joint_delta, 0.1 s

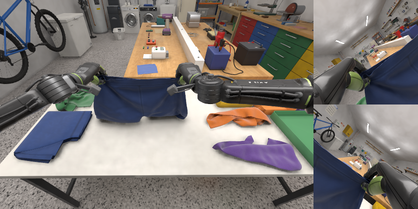R joints 104 41 -108 112 16 -57 95, 609 -97 306, 61 12 -78, 77 14 62, 0, tips 16 41 123, 21 55 125, 4 54 124, -13 50 122, -27 52 109. L joints 69 60 -64 112 27 -45 57, 610 233 306, 61 -11 -78, -77 15 -62, 0, tips 16 -42 123, 22 -56 125, 4 -54 125, -13 -50 122, -28 -52 109. Torso joints 439. Base. Head 0 42. Camera 108 1 615, 74 0 -67, 0 -100 0

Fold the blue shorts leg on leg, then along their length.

R486514487546482475514500t500512496i500493498m500498499r500500500 L465531500547478497524500t500491497i499507497m500503499l500500500 E500501
